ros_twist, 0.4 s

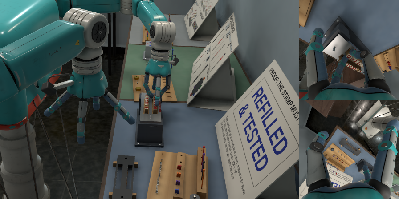R 344 -315 245, 0 0 -100, 1 100 0, 122, tips 0 -68 124, 94 0 110, 0 67 124, -94 0 110. L 470 87 106, -4 -16 -99, 99 11 -6, 8, tips 0 10 123, 78 0 121, 0 -11 124, -76 0 122. Base. Camera 516 -965 678, -5 87 -49, 100 9 5

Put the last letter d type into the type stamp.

right_twist: {linear: {x: 0.082, y: 0.098, z: -0.122}, angular: {x: 0.01, y: -0.01, z: -1.12}}
right_gripper: {position: 0.092}
right_thumb: {thumb_x: 0.000, thumb_y: 0.013, thumb_z: 0.001}
right_index: {index_x: 0.000, index_y: 0.000, index_z: 0.000}
right_middle: {middle_x: 0.000, middle_y: -0.028, middle_z: 0.000}
right_ring: {ring_x: 0.000, ring_y: 0.000, ring_z: 0.000}
left_twist: {linear: {x: 0.000, y: 0.002, z: 0.004}, angular: {x: -0.01, y: 0.03, z: 0.00}}
left_gripper: {position: 0.015}
left_thumb: {thumb_x: 0.000, thumb_y: 0.017, thumb_z: 0.001}
left_index: {index_x: 0.000, index_y: 0.000, index_z: 0.000}
left_middle: {middle_x: 0.000, middle_y: -0.021, middle_z: 0.002}
left_ring: {ring_x: 0.000, ring_y: 0.000, ring_z: 0.000}
cmd_vel: {linear: {x: 0.000, y: 0.000}, angular: {z: 0.000}}
